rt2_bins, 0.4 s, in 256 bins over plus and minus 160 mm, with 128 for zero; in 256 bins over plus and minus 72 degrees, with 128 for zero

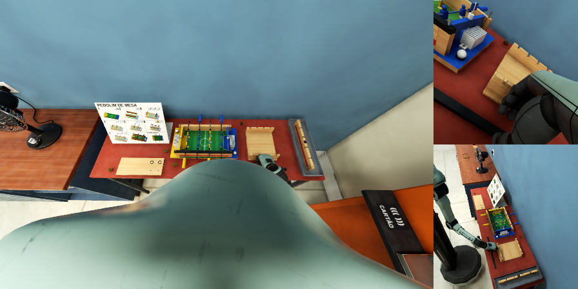R 452 -209 44, 0 0 -100, 99 11 0, 32, tips 19 31 149, 31 81 150, 8 82 150, -13 48 80. Base. Head 10 62. Camera 93 11 945, 46 8 -88, 17 -99 0

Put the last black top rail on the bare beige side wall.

0 126 128 113 128 128 132 183 128 128 128 128 128 128 128 128 128 128 128 128 128 128 128 128 128
